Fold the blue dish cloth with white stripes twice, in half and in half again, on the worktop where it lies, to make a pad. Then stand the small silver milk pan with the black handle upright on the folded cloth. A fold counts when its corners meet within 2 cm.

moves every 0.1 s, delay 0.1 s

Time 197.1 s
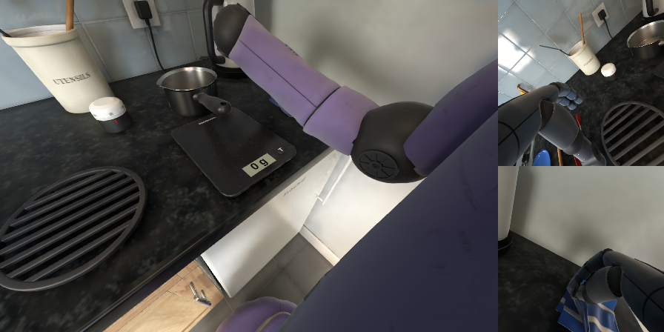C548 R519545373518591536581465547000t517533607i526543608m507543608e542531290 L429515273500600499565499424083t517511604i526408607m507408607e395459198 E460548

Rt501518493i500487493m500491496
R501499499t501518493
hold
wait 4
R506493496
R512488493
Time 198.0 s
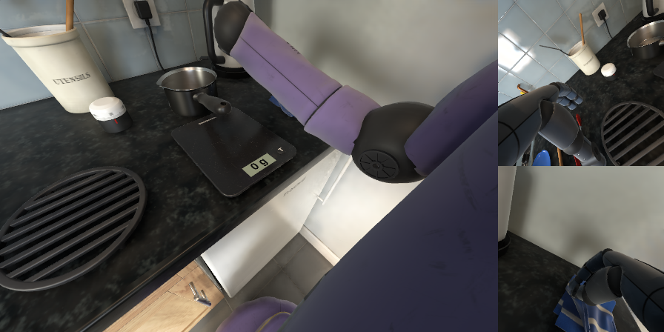C548 R519545373518591536581465547000t518534606i526541607m507541607e542531290 L429515273500600499565499424083t517511604i526408607m507408607e395459198 E460548

R517488492500500502500
R518491492499498503500
R518493492498497503500
R519494492497497503500
R519497493497497503500
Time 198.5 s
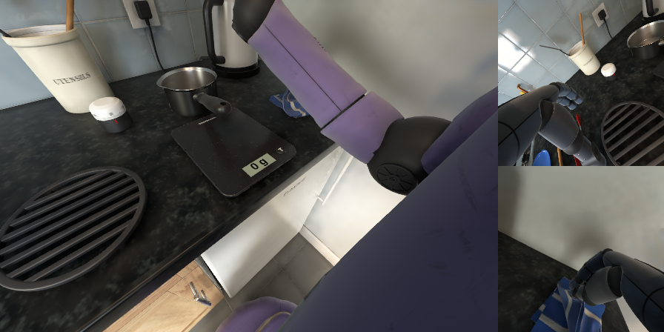C548 R526541370515592536581468549000t518534606i526541607m507541607e549535288 L429515273500600499565499424083t517511604i526408607m507408607e395459198 E460548

R519500493497497503500
R518502493498497503500
R518504494498497503500
R516506494
R514506495
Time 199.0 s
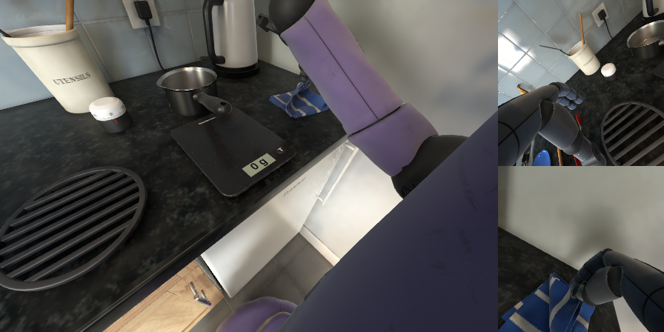C548 R535541367508594532580475555000t518534606i526541607m507541607e557538284 L429515273500600499565499424083t517511604i526408607m507408607e395459198 E460548

R509504497
hold
hold
hold
hold
R505501497
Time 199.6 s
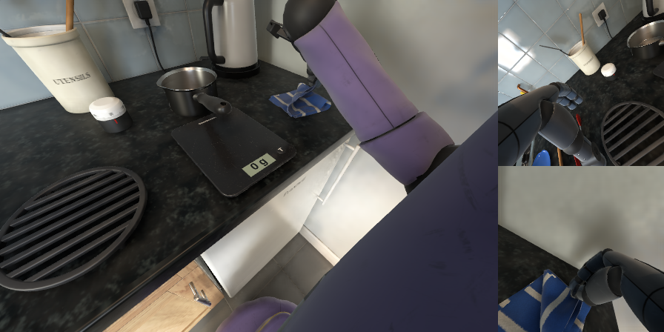C548 R540543365507595531579476556000t518534606i526541607m507541607e560539281 L429515273500600499565499424083t517511604i526408607m507408607e395459198 E460548

R510504495499499501500e510502497
R513507496497499503500
R512507497496499505500
R510507497497499504500
R509506497
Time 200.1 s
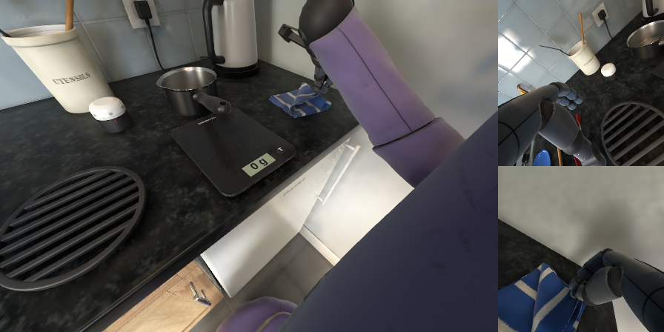C549 R546550363503596528580481557000t518534606i526541607m507541607e565544278 L430519273500600499564499423083t517511604i526408607m507408607e396463198 E460548

R507503499t500512495i500494496m500498498
R505500501t499504498i500501498m500503499
R505498502t498490499i500515500m500514499
R505498502t498488500i500515500m500514500
R503498501t498487500m500515500
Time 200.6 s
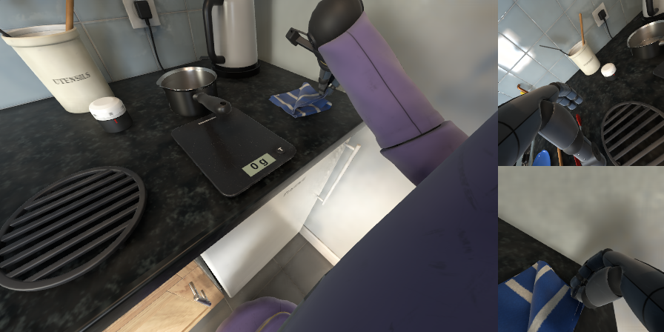C549 R549552363501596527580483558002t518531605i526549607m507549607e567544277 L430519273500600499564499423083t517511604i526408607m507408607e396463198 E460548

Rt500494500i500505500m500506500
Rt500499500m500502500
hold
Rm500499500
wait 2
R499489499t500499500i500501500m500501500
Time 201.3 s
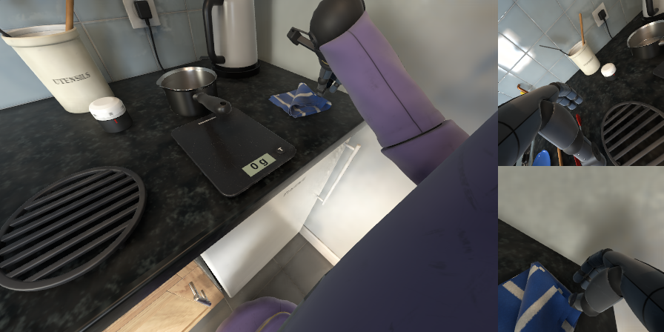C549 R550552363501596527580483558018t517523606i526557607m507557607e568544277 L430519273500600499564499423083t517511604i526408607m507408607e396463198 E460548

R497481499t500497500i500503500m500503500
R490479501500501501500
R482483505498502501500t500497500i500503500m500503500
R473487510497503501500i500502500m500502500
R468490513496504502500t500497500i500503500m500503500e471485524
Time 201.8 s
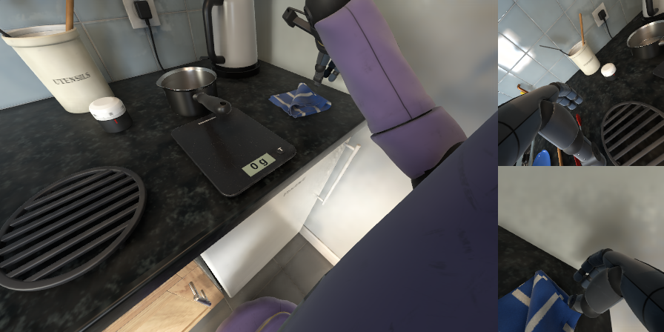C549 R545545364501597525581485557024t516521606i526560607m507560607e562542282 L430519273500600499564499423083t517511604i526408607m507408607e396463198 E460548

R467495514496504502500
R470500515496504502500t500497500i500502500m500502500
R473507515496503502500
R476512515497503502500i500501500m500501500
R482514512498502502500
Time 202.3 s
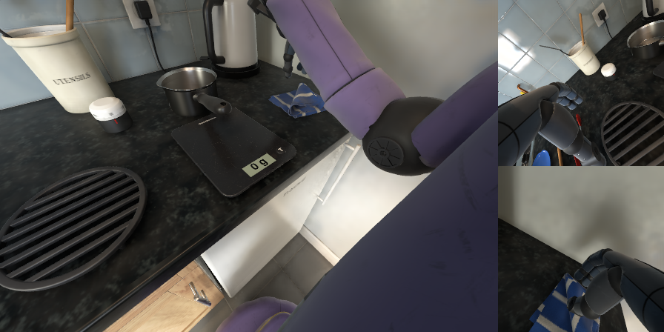C548 R527540374499598518585491553030t516517606i526563607m507563607e546530294 L429515273500600499565499424083t517511604i526408607m507408607e395459198 E460548

R487514509498502502500
R493516505
R498515502
R501510500
hold
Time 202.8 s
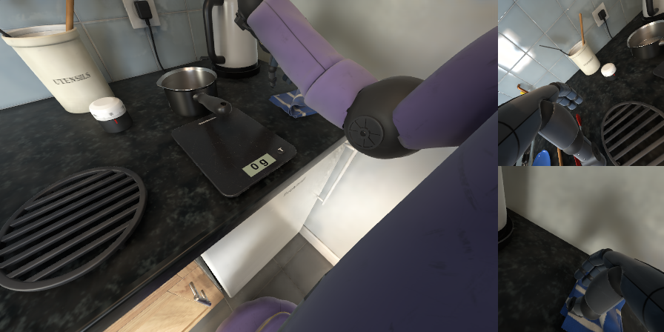C548 R521549378497599515586495550031t516517606i526564607m507564607e541527296 L429515273500600499565499424083t517511604i526408607m507408607e395459198 E460548

hold
hold
R500501498504501493500t500498500i500502500m500502500
R498505498506502487500
R498506498504501490500
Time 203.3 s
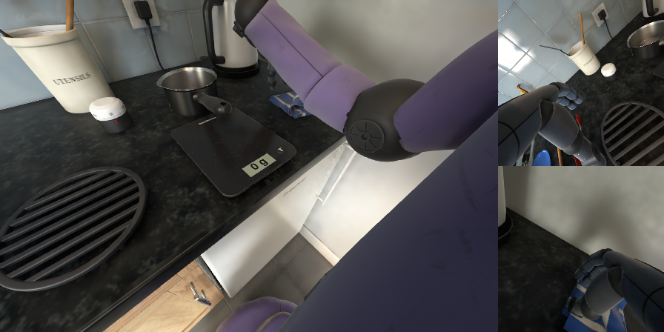C548 R521551378504598518586487549033t516516606i526565607m507565607e541527295 L429515273500600499565499424083t517511604i526408607m507408607e395459198 E460548

R500505499
R501504499
R501503499
hold
R501500499
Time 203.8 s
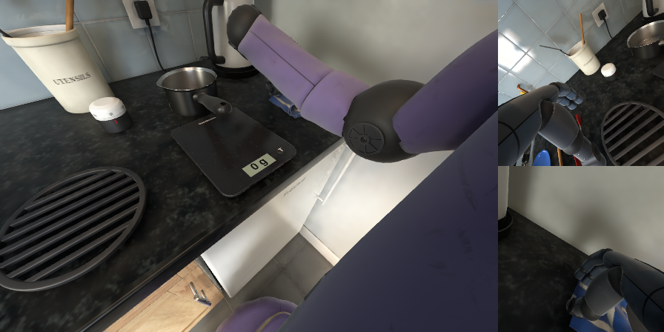C548 R521554378510597520586481548035t516515606i526566607m507566607e540527295 L429515273500600499565499424083t517511604i526408607m507408607e395459198 E460548

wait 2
R500499499
hold
Rt501499500
hold
R500499500
hold
R500500500
R501500499
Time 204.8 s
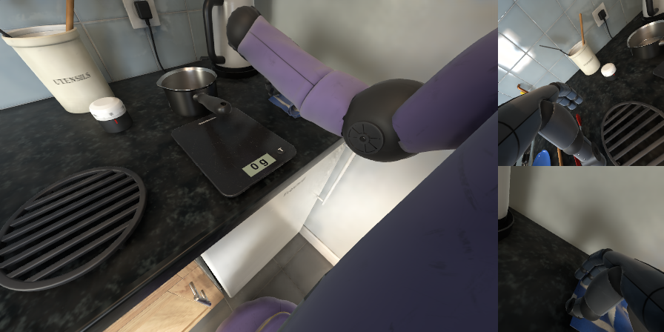C548 R520554378510597520586481548035t517515606i526566607m507566607e540527295 L429515273500600499565499424083t517511604i526408607m507408607e395459198 E460548

R501500499
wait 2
R502500499499500502500
R503501500497500505500t500497500i500502500m500502500
R504501501496500507500
R504501501496500506500t499496500i500502500m500502500
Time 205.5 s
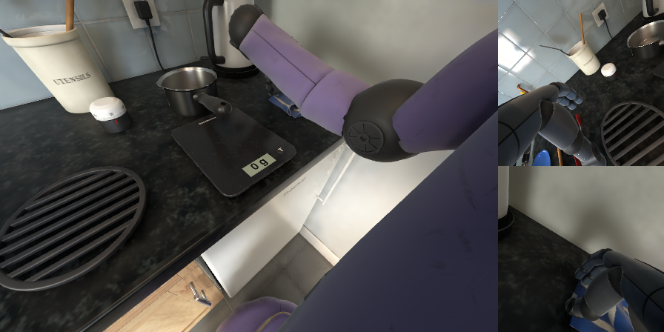C548 R521555378506598518586486549036t517514605i526566607m507566607e540527295 L429515273500600499565499424083t517511604i526408607m507408607e395459198 E460548

hold
hold
hold
R501500499499500503500
R502501499497500505500
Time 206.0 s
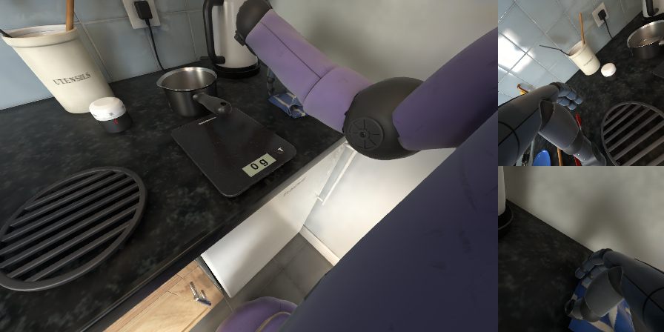C548 R521555379501599515587492549040t517512605i526568607m507568607e540527296 L429515273500600499565499424083t517511604i526408607m507408607e395459198 E460548

R502501500498500504500
R501500499
Rt500501500
hold
hold
R501501499500500499500
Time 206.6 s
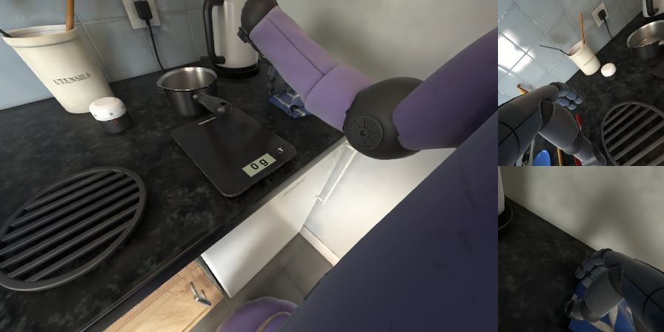C548 R521555379496599512587498549040t517512605i526568607m507568607e541527296 L429515273500600499565499424083t517511604i526408607m507408607e395459198 E460548

R500501499501500498500
Rm500501500
hold
hold
Rt500501500
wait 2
R502500499t501499501i500502500m500503500
R503500500500499499500t501496501i500504500m500505500
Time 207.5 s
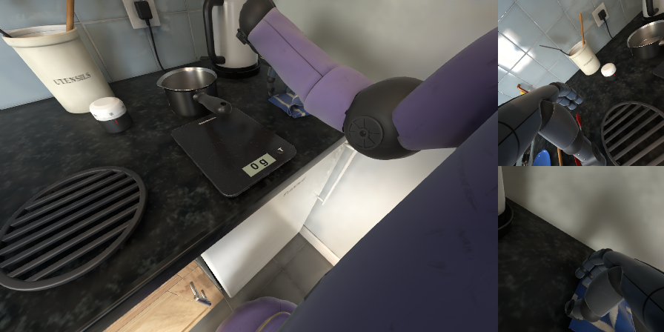C549 R523559378497599513587496549040t516512605i526568607m507568607e542531295 L430519273500600499564499423083t517511604i526408607m507408607e396463198 E460548

R503501501500498499500t501495500m500506499
R503501501500498500500t500494500i500504500m500507500
R503501501500498500500t500494499m500503500
Rt500493499i500503500m500503500
R502500500500498499500t500494499
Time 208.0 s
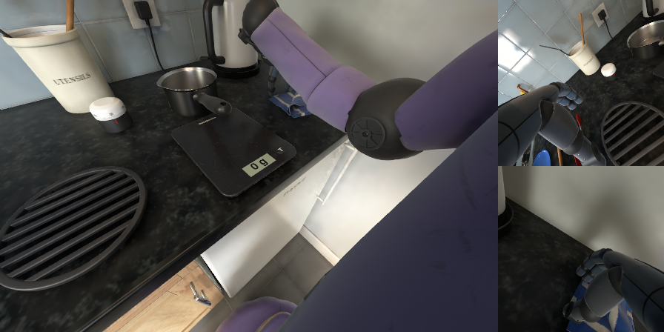C549 R524559378497599513586496551050t517508606i526574606m507574606e543531295 L430519273500600499564499423083t517511604i526408607m507408607e396463198 E460548

R502500500t500494500
R501500500t500496500
R500500500500499500500
R500500499
Rt500499500
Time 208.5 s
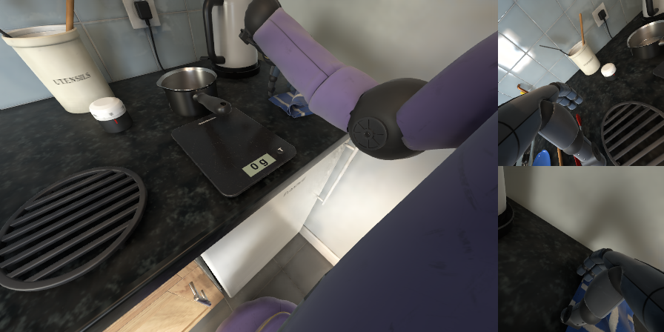C549 R524559379497599512585496553058t517502605i526576606m507576606e543531295 L430519273500600499564499423083t517511604i526408607m507408607e396463198 E460548

R500500499501500499500t499500500
R499498498503500496500t499501500
R498497497505500492500t500506500i500495500m500495500
R496498496505501492500t500506500
R495499495504503495500t500512500i500490500m500490500
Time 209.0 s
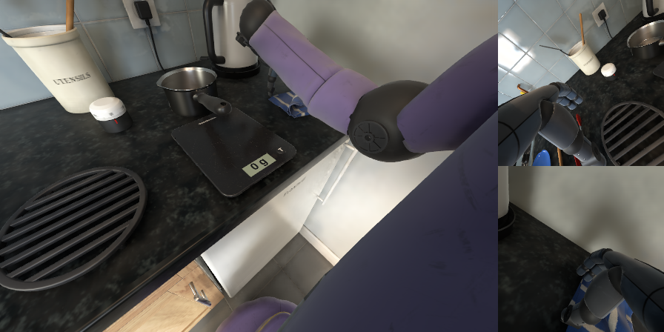C548 R522555380504598517584488553055t517503605i526574606m507574606e542528296 L429515273500600499565499424083t517511604i526408607m507408607e395459198 E460548

R494500494502504497500t500505500i500498500m500499500
R495501495501503499500t500509500i500495499m500498500
R498501497499502501500t500513499i500492498m500496499
R500501499498501502500t501514498i500489498m500494499
Rt501513498i500489498m500494499
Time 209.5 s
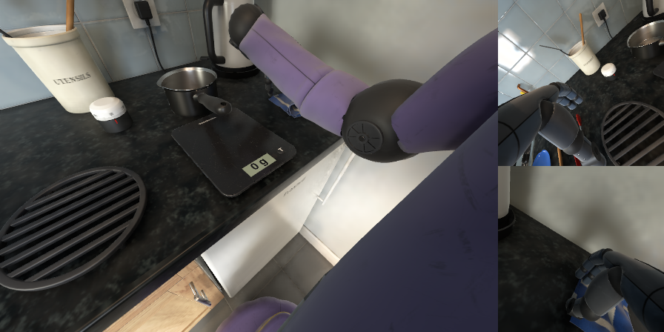C548 R520555378507598518586485549036t517515605i526567606m507567606e540527295 L429515273500600499565499424083t517511604i526408607m507408607e395459198 E460548

R501499499t500510498i500490498m500495500
Rt499492502i500503502m500503502
Ri500505502m500505502
Rt499490502
Rt500494501
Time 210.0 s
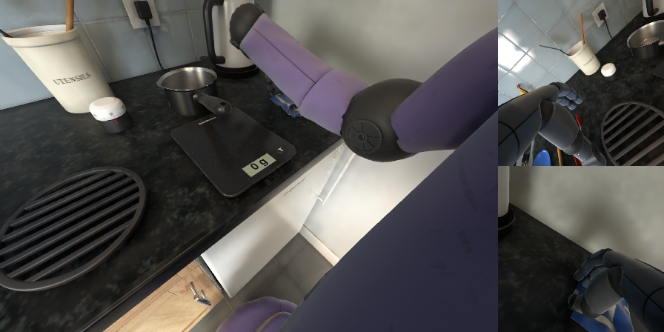C548 R520555378506598517586486549027t517520605i526563607m507563607e540527295 L429515273500600499565499424083t517511604i526408607m507408607e395459198 E460548

hold
Rt500496501
R502499501499500503500t499496500
R504496503496499507500
R505496503496499507500t499494500i500502500m500502500
R504498502499499504500t500498500
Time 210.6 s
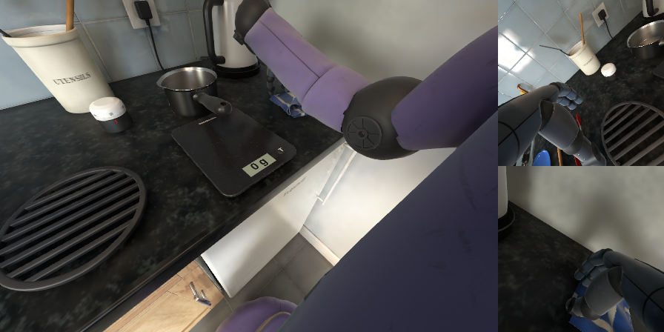C548 R521554379499599514587494550033t517515606i526564607m507564607e540527296 L429515273500600499565499424083t517511604i526408607m507408607e395459198 E460548

R502501500
R501502499500500500500t500502500
R501502499
R501501499
R501501499t500501500
Rm500501500
hold
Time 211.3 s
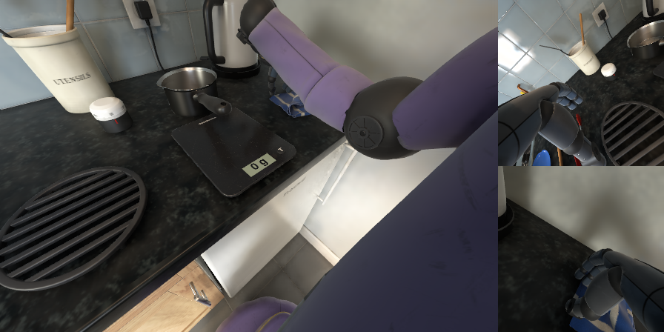C548 R521555380497599513586496550036t516514606i526566607m507566607e541527296 L429515273500600499565499424083t517511604i526408607m507408607e395459198 E460548

hold
R502501500t501498500i500502500m500503500
R503502500499500501500t501496500i500504500m500506500
R503502500t501496500i500504500
R503502500t501494500i500505500m500508500
R504502501500500501500t500494499
R504502501t500492499i500505500m500509499
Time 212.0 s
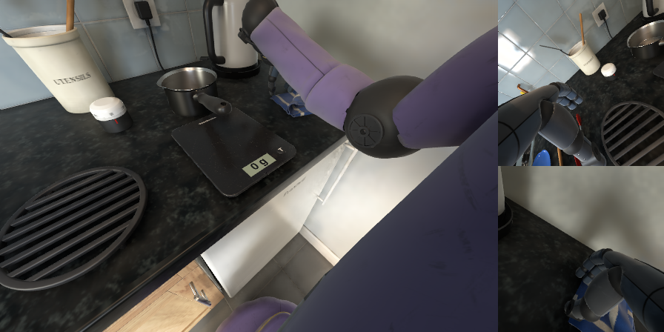C549 R524559379497599513587497550044t517511606i526570606m507570606e542531295 L430519273500600499564499423083t517511604i526408607m507408607e396463198 E460548

R503502500t500492499i500503500
R503502500m500507500
R502501500499500501500t500494500m500506500
R501501499m500505500
Rt500498501m500502501
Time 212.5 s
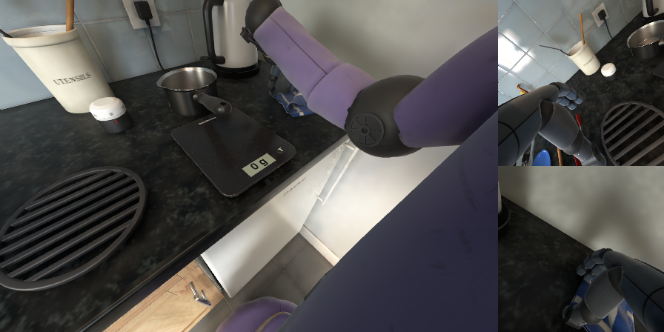C549 R525559380495599512587498550056t517504605i526575606m507575606e543531295 L430519273500600499564499423083t517511604i526408607m507408607e396463198 E460548

Rt500507501i500495500m500498500
Rt501514500i500491499m500495500
Rt501518499i500488499m500493500
Rt500512499
Rm500496500
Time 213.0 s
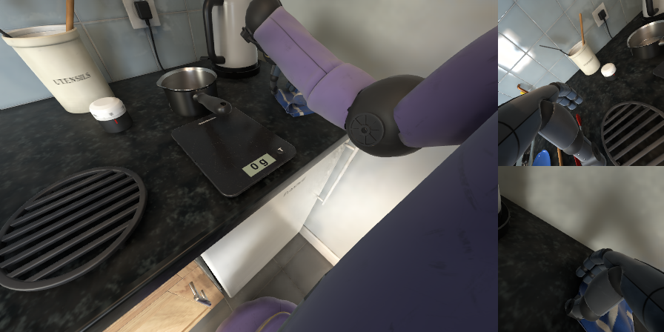C549 R525559380496599512587498550041t517514605i526570606m507570606e543531295 L430519273500600499564499423083t517511604i526408607m507408607e396463198 E460548

Rt500501500i500494500m500497500
Rt500499500i500496500
Rm500498501
hold
Rt500499501
R501502498500500500500t500497501i500501501m500501501
R501501499501500499500
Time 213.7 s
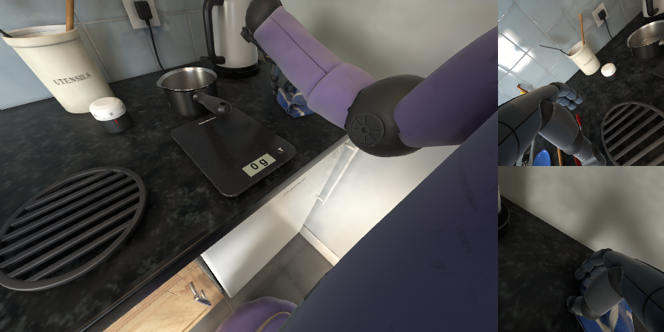C549 R525559380496599512587497550030t517518605i526564606m507564606e543531296 L430519273500600499564499423083t517511604i526408607m507408607e396463198 E460548

R502501499t500486500i500513500m500513500
R503501500500500499500t500493500i500507500m500507500
R503500500t500486500i500512500m500514500
R502499499t500486499i500508500m500511500
R502495499t500485499m500508500
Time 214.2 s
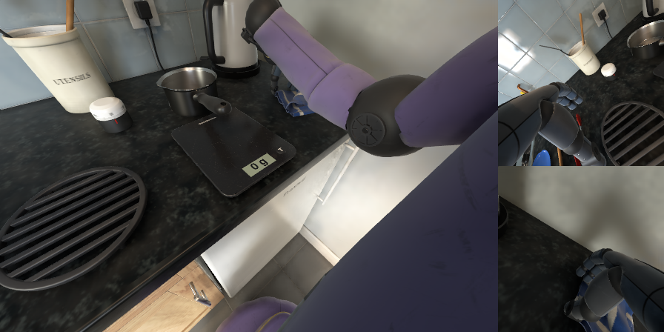C549 R526559380498599513587495550048t517510606i526573606m507573606e543531296 L430519273500600499564499423083t517511604i526408607m507408607e396463198 E460548

R501491499501500499500t500489499m500503500e502498504
R500485499502500498500t500498500
R500482499502500497500t500503500
R500486499t500505500
R501493499501500499500t500504500
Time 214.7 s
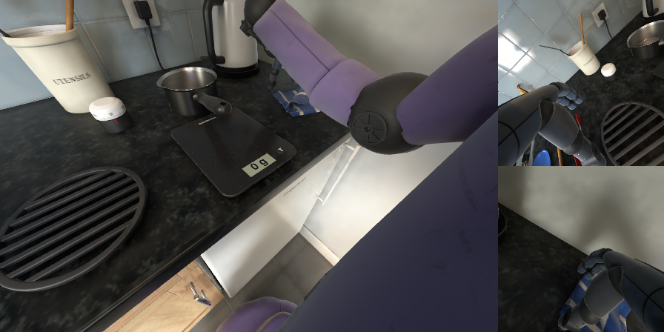C548 R524551381499599515586493550069t517496605i526580606m507580606e543526298 L429515273500600499565499424083t517511604i526408607m507408607e395459198 E460548

hold
hold
R500487496500499499500t499504500i500497500m500497500
R500476493501497499500t499507500i500495500m500495500
R506474489503492498500i500495500m500495500
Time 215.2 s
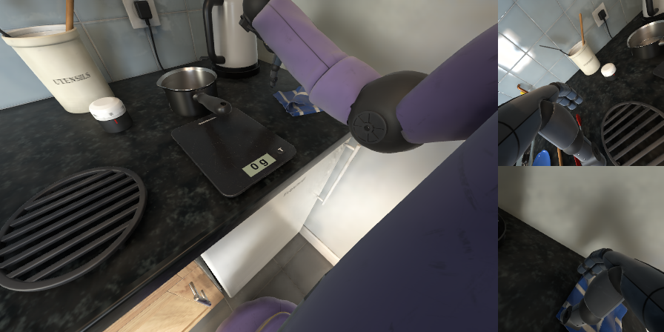C548 R524549381501599516586491550064t517501605i526580606m507580606e543526298 L429515273500600499565499424083t517511604i526408607m507408607e395459198 E460548

R513480484505488497500t500506500i500490500m500490500
R517485481506485496500t500506500i500495500m500495500
R518489481506485495500i500495500m500495500
R515491484506487496500t500505500i500495500m500495500
R511493488504490497500t500504500
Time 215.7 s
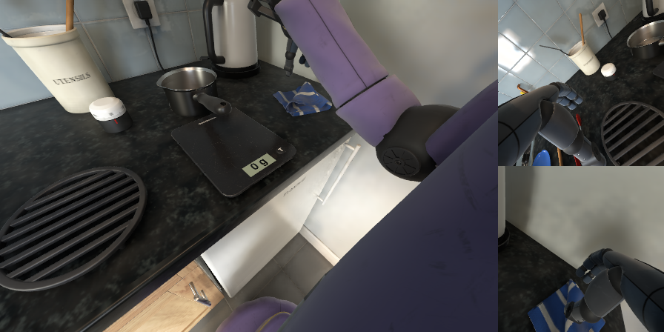C548 R531537373503597525572480567044t517510605i526570607m507570607e554534291 L429515273500600499565499424083t517511604i526408607m507408607e395459198 E460548

R506496493t500504500m500499500
Rt500502500i500499500m500499500
R501499499500500500500t500504500i500496499m500498500
Rt500500501i500499500m500499500
R502499500t500503500i500497500m500497500
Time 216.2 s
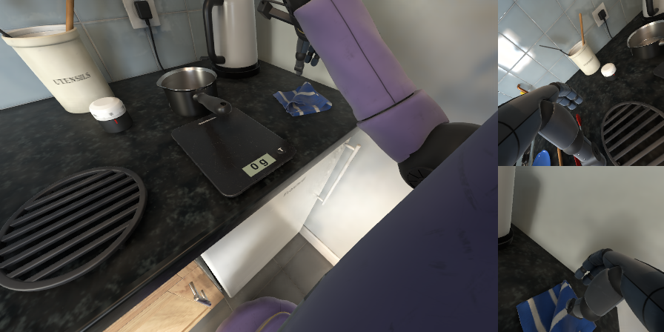C548 R533536370503596529565476572034t517516605i526565606m507565606e560536288 L429515274500600499565499424083t517511604i526408607m507408607e395459198 E460548

R505501503498503503500t500503500i500497500m500499500
R509503507495507505500t500504500i500496500m500496500
R511503509493508506500t501500500i500499500m500499500e494493513
R512504510492508507500t500504499i500497499m500498499
R513503510493508507500t500504500i500495500m500496500
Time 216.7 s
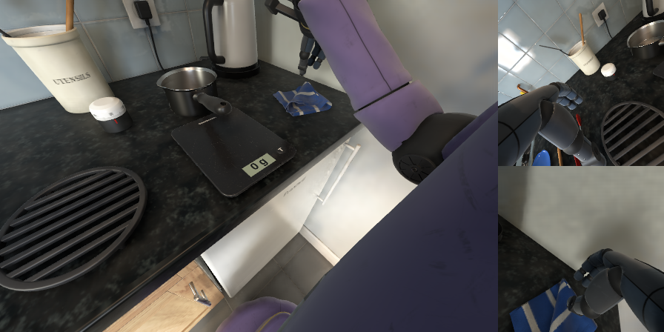C548 R536537373499597523571485568028t517518606i526562606m507562606e558535291 L429515273500600499565499424083t517511604i526408607m507408607e395459198 E460548

R513503509493508507500t500509500
R513504509493509506500t500503501m500496501
R513504509493509506500t500503500i500496500m500496500
R513507509493508506500t500504500i500495500m500495500
R513511509493507506500i500495500m500495500
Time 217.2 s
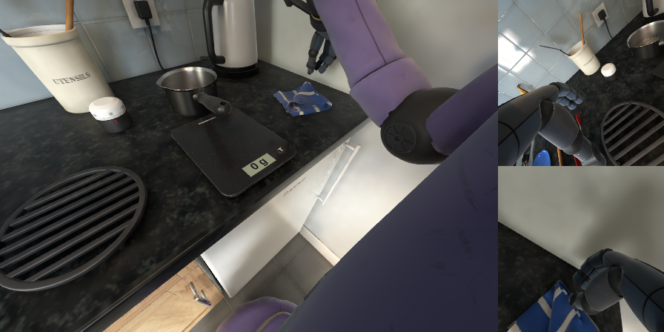C548 R543541379488599509583505556015t517525606i526556606m507556606e555530297 L429515273500600499565499424083t517511604i526408607m507408607e395459198 E460548

R512514508495506505500t500504500i500495500m500495500
R509514506497504503500t500504500i500495500m500495500
R505513503t500504500i500495500m500495500
R501511500t500505500i500495500m500495500
R496507497t500505500i500495500m500495500
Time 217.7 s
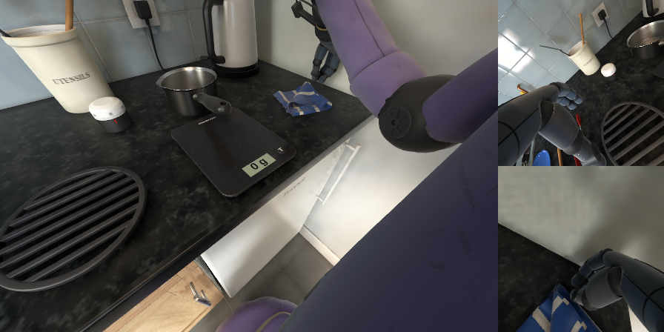C548 R548548382483598503586514548003t517530606i526549606m507549606e555528300 L429515273500600499565499424083t517511604i526408607m507408607e395459198 E460548

R493501497t500505500
R491497497t500504499i500497499
R489495497t501510496i500494497m500496498
R488495497t501515494i500490495m500494497
R487496498i500490495
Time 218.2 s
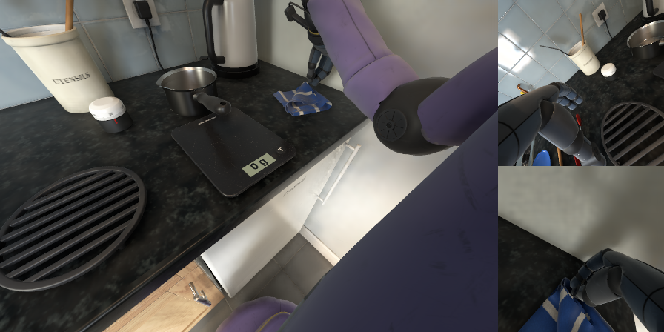C548 R543549381483598503586514549000t517536605i526544606m507544606e553528299 L429515273500600499565499424083t517511604i526408607m507408607e395459198 E460548

R487498499
R487499500
R492499500
hold
hold
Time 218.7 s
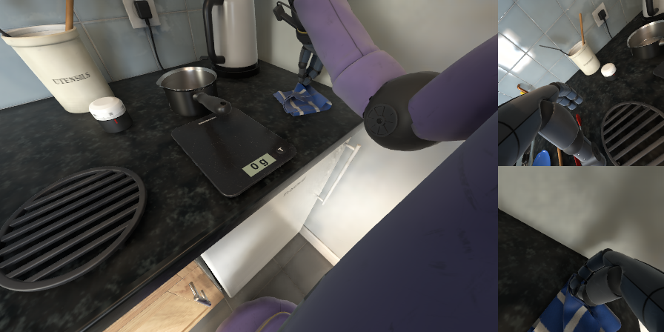C548 R537549382483599503586513549000t517537605i526543606m507543606e549527300 L429515273500600499565499424083t517511604i526408607m507408607e395459198 E460548

hold
hold
hold
hold
hold
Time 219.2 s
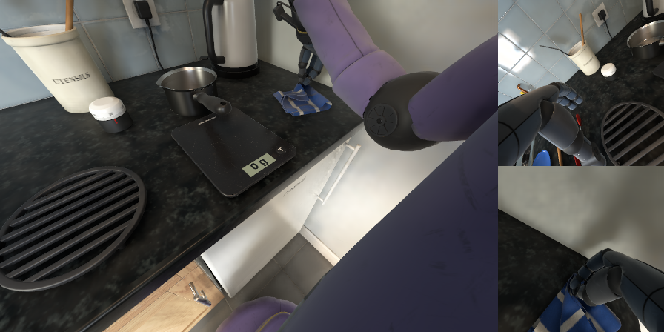C548 R537549382483599503586514549000t517537605i526543606m507543606e549527300 L429515273500600499565499424083t517511604i526408607m507408607e395459198 E460548

hold
hold
R495499498
R490500497500500501500
R488501498
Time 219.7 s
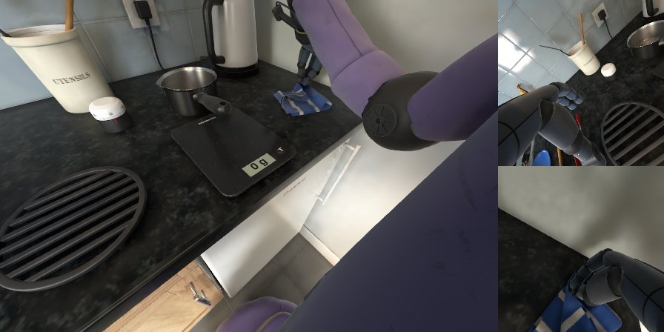C548 R536549381483598503586514549000t517537605i526543606m507543606e548527300 L429515273500600499565499424083t517511604i526408607m507408607e395459198 E460548

R489501499
R490500498
R491500497
R495499498
hold
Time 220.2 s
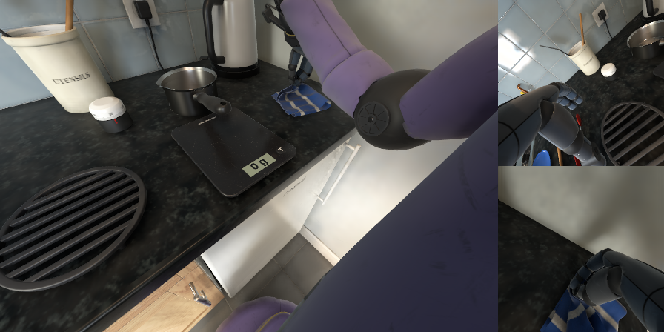C548 R531550381482598503586514548000t517537605i526543606m507543606e545526299 L429515273500600499565499424083t517511604i526408607m507408607e395459198 E460548

hold
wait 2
R503496500
R504493501
R505488501500500499500
R506484500
